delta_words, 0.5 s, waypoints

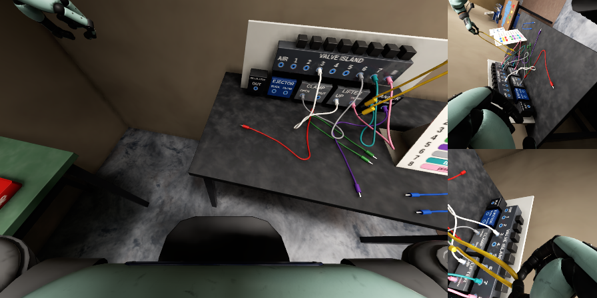R 536 85 313, 37 85 38, -73 1 69, 0, tips 14 30 91, 16 44 92, 5 38 53. L -287 145 352, 1 91 41, -100 1 0, 12, tips 14 -22 90, 14 -57 91, 6 -36 62. Base. Head 0 52. Camera 518, 1 85 52, 100 -1 0

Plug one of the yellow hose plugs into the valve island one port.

R right 12 down 3 near 5 tipleft 1 open 1t501509495i502491494m500500500 L right 11 up 5 near 4 tipleft 1 open 1t500500500i500500500m500500500 B505511507
